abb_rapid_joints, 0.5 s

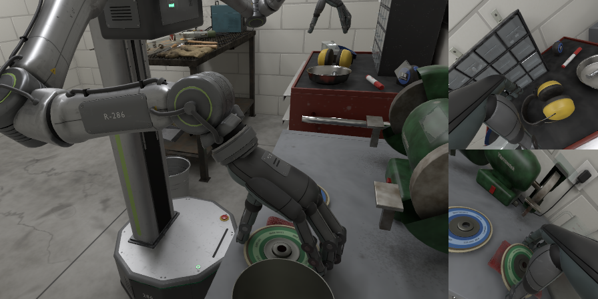R joints 6 54 96 46 -62 7, 586 -601 24, 1 -8 -100, 100 0 1, 109, tips 18 -10 148, 25 116 150, 5 117 149, -15 110 145, -32 111 128. L joints 19 59 123 52 -91 33, 568 451 206, 0 0 -100, -100 0 0, 114, tips 18 13 147, 25 -124 148, 5 -124 149, -15 -125 145, -33 -123 122. Torso joints 836. Camera 634 -951 369, -32 83 -46, 94 34 -5
T_ROB_R: MoveAbsJ [6.1,54.1,95.7,46.1,-62.1,6.7], vmax, fine, tool0;
T_ROB_R: g_MoveTo 108.7;
T_ROB_R: Set_thumb [17.7,-9.9,147.7];
T_ROB_R: Set_index [25.0,115.9,150.2];
T_ROB_R: Set_middle [4.7,117.4,149.1];
T_ROB_R: Set_ring [-14.9,110.4,145.0];
T_ROB_R: Set_little [-32.4,110.8,128.2];
T_ROB_L: MoveAbsJ [19.1,58.9,122.8,51.9,-91.0,32.6], vmax, fine, tool0;
T_ROB_L: g_MoveTo 114.2;
T_ROB_L: Set_thumb [17.9,12.6,147.0];
T_ROB_L: Set_index [25.1,-124.1,148.4];
T_ROB_L: Set_middle [4.8,-124.5,149.1];
T_ROB_L: Set_ring [-14.9,-125.3,144.6];
T_ROB_L: Set_little [-33.4,-122.9,122.4];
Set_torso [836.0];

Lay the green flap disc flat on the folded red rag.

T_ROB_R: MoveAbsJ [6.2,54.0,95.8,45.7,-62.2,6.8], vmax, fine, tool0;
T_ROB_R: g_MoveTo 110.7;
T_ROB_R: Set_thumb [18.1,-10.5,147.6];
T_ROB_R: Set_index [25.0,117.0,150.2];
T_ROB_R: Set_middle [4.6,118.4,149.1];
T_ROB_R: Set_ring [-14.9,111.4,145.0];
T_ROB_R: Set_little [-32.7,112.7,127.9];
